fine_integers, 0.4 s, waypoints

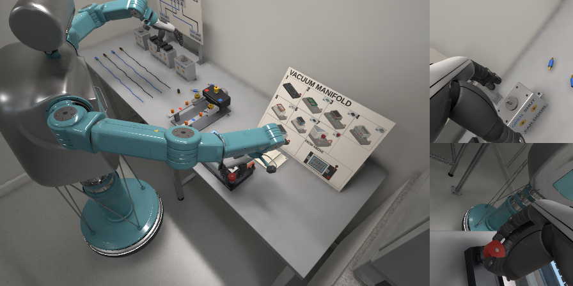R 488 -420 868, -2 0 -100, -88 47 2, 22, tips 15 29 124, 21 67 126, 3 65 126. L 530 280 1013, 0 0 -100, -100 0 0, 96, tips 15 12 123, 21 -106 124, 4 -106 125. Base. Camera 217 -833 1636, 28 58 -77, 89 -45 -1
48847,-41973,86757,16046,-26782,-241,2200,1545,2862,12415,2144,6656,12560,332,6468,12552,52969,28021,101302,-22220,22205,8,9600,1519,1197,12310,2120,-10567,12424,408,-10620,12529,0,0,0

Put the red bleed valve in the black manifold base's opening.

48856,-41975,86356,15148,-27272,-289,702,1773,4547,11921,2056,5297,12155,351,6194,12472,52969,28039,101298,-22222,22205,7,9600,1519,1197,12310,2120,-10567,12424,408,-10620,12529,6,19,3
